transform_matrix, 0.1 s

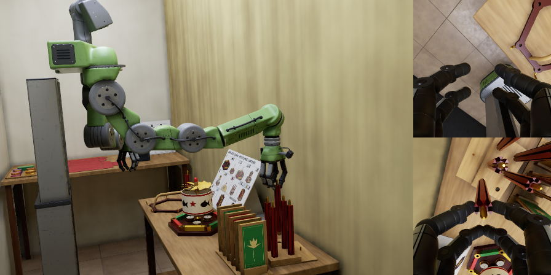R 651 -219 242, 0 0 -100, -92 -40 0, 17, tips 19 -14 146, 18 18 147, -18 6 146, -18 -4 146. L 223 592 200, -1 0 -100, 71 -71 0, 30, tips 18 23 147, 18 -23 147, -18 -23 147, -18 23 147. Base. Camera -19 -1559 642, 30 94 -14, 95 -31 -6
right matrix: 0.401 -0.916 -0.003 0.651 -0.916 -0.401 -0.001 -0.219 0.000 0.003 -1.000 0.242; gripper: 0.017; thumb: 0.019 -0.014 0.146; index: 0.018 0.018 0.147; middle: -0.018 0.006 0.146; ring: -0.018 -0.004 0.146
left matrix: 0.708 0.706 -0.006 0.223 0.706 -0.708 -0.004 0.592 -0.007 -0.002 -1.000 0.200; gripper: 0.030; thumb: 0.018 0.023 0.147; index: 0.018 -0.023 0.147; middle: -0.018 -0.023 0.147; ring: -0.018 0.023 0.147
base: 0.000 0.000 0.000

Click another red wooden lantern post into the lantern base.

right matrix: 0.406 -0.914 -0.002 0.626 -0.914 -0.406 -0.001 -0.196 0.000 0.003 -1.000 0.242; gripper: 0.002; thumb: 0.019 0.000 0.140; index: 0.018 -0.004 0.138; middle: -0.018 -0.013 0.136; ring: -0.018 0.015 0.136
left matrix: 0.708 0.706 -0.005 0.223 0.706 -0.708 -0.004 0.592 -0.006 -0.001 -1.000 0.200; index: 0.018 -0.023 0.146; middle: -0.018 -0.023 0.146; ring: -0.018 0.023 0.146
